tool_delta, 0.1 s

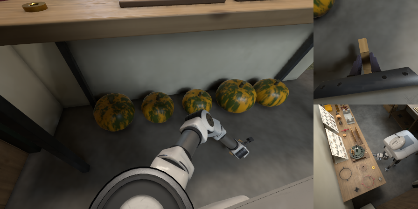R 532 855 364, 47 77 43, 68 -1 -73, 23. Base. Camera 919, 0 76 65, 100 0 0

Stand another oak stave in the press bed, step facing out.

R509524477500500500477 B500500500
